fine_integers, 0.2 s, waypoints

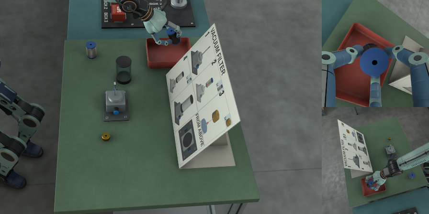R 705 279 112, 62 28 -73, 40 -91 0, 34, tips 0 -31 146, 20 11 145, -19 11 144. Camera 925 -907 1201, -12 60 -79, 96 28 6
70454,27884,11170,-27282,-5740,-10754,3411,0,-3084,14618,2032,1061,14506,-1852,1073,14442

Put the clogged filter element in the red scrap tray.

70538,27380,9504,-27828,-5848,-9663,1871,0,-1653,14122,1293,-186,14001,-1452,273,14142
